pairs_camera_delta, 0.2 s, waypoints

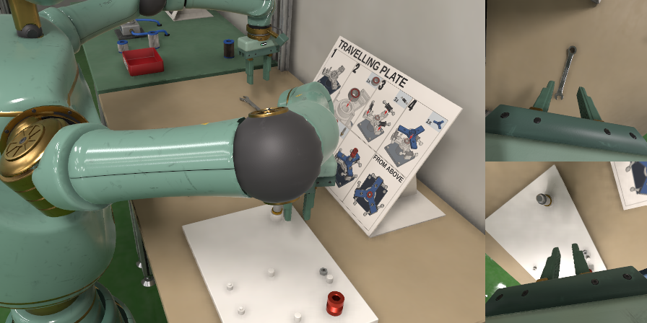R 99 92 845, 0 83 56, 100 -4 6, 23. L 45 -241 1339, 0 83 55, -86 28 -43, 44. Base. Camera 640, 0 -83 -56

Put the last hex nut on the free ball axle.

R: position x=+26 y=+30 z=-19 rotation rx=+0.0 ry=-0.5 rz=-0.9 | L: position x=+0 y=+0 z=+0 | base forward=+0 left=+0 turn_left=+0.0
